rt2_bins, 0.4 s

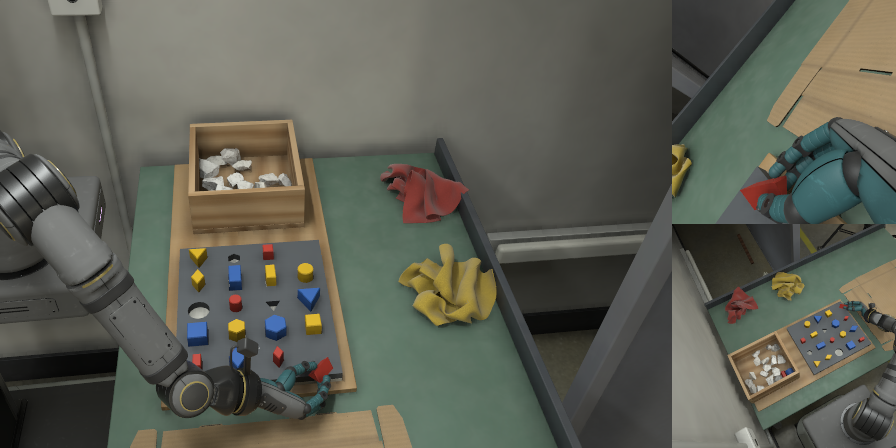R 528 -268 41, 66 71 -25, 55 -68 -48, 15, tips 13 25 104, 18 53 105, 3 51 105. Base. Camera 421 -851 897, 15 72 -67, 99 -16 5

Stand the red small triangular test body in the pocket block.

0 128 128 128 128 128 128 231 128 131 127 128 126 127 128 128 128 128 128 128
